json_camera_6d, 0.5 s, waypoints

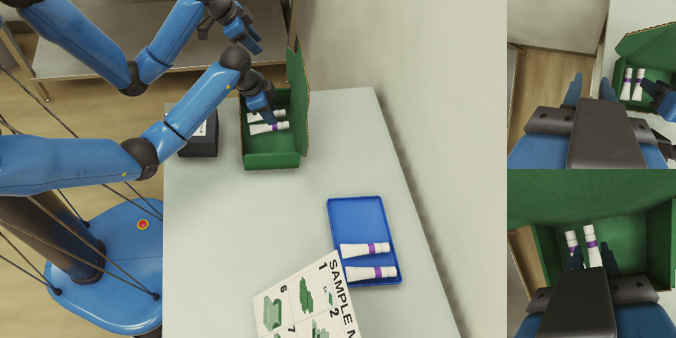R 49 -153 1113, 41 44 80, 8 85 -51, 34. L 7 -353 1127, 57 36 73, 7 87 -49, 34. Base. Camera 1827, 0 -52 -86
{"right": {"position": [0.049, -0.153, 1.113], "rotation": [0.910, -0.271, -0.313, 0.078, 0.855, -0.513], "gripper": 0.034}, "left": {"position": [0.007, -0.353, 1.127], "rotation": [0.818, -0.326, -0.474, 0.067, 0.872, -0.485], "gripper": 0.034}, "base": [0.000, 0.000, 0.000]}

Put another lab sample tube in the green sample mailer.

{"right": {"position": [0.053, -0.104, 1.044], "rotation": [0.910, -0.271, -0.313, 0.078, 0.855, -0.513], "gripper": 0.037}, "left": {"position": [0.007, -0.353, 1.127], "rotation": [0.818, -0.317, -0.479, 0.056, 0.874, -0.482], "gripper": 0.035}, "base": [0.000, 0.000, 0.000]}
